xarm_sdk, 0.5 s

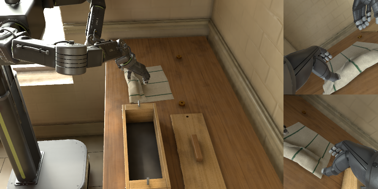R 536 -115 112, -10 16 -98, 99 4 -9, 52, tips 12 7 104, 18 71 105, 3 71 105, -11 72 102, -23 74 92. L 502 52 77, 44 -15 -89, -90 -3 -44, 55, tips 13 -6 105, 18 -73 106, 3 -74 105, -10 -75 102, -24 -76 91. Base. Camera 474 -1210 893, 6 78 -62, 100 -8 0
right.set_servo_cartesian([536.2, -115.0, 111.8, -174.7, -9.6, 91.6])
right.set_gripper_position(546)
right.move_thumb(12.5, 7.0, 104.5)
right.move_index(17.8, 71.4, 105.5)
right.move_middle(3.1, 71.4, 105.1)
right.move_ring(-10.9, 71.8, 102.4)
right.move_little(-23.5, 73.6, 91.6)
left.set_servo_cartesian([501.9, 52.0, 77.2, -153.7, -8.9, -92.2])
left.set_gripper_position(581)
left.move_thumb(12.8, -6.3, 104.9)
left.move_index(17.6, -73.5, 105.6)
left.move_middle(3.3, -74.4, 105.4)
left.move_ring(-10.1, -74.8, 101.7)
left.move_little(-23.7, -75.9, 91.5)
base.move(0.0, 0.0, 0.0)

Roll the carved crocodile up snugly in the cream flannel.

right.set_servo_cartesian([517.9, -63.9, 78.1, -183.4, -11.3, 93.2])
right.set_gripper_position(541)
right.move_thumb(12.6, 7.9, 104.5)
right.move_index(17.8, 71.6, 105.5)
right.move_middle(3.2, 71.5, 105.1)
right.move_ring(-10.8, 71.6, 102.4)
right.move_little(-23.3, 73.0, 91.5)
left.set_servo_cartesian([495.0, 59.8, 74.7, -144.1, -9.1, -94.0])
left.set_gripper_position(595)
left.move_thumb(12.8, -4.7, 104.9)
left.move_index(17.6, -73.7, 104.6)
left.move_middle(3.3, -74.0, 105.4)
left.move_ring(-10.2, -75.4, 101.7)
left.move_little(-23.6, -76.4, 91.0)
base.move(0.2, -0.1, 0.0)
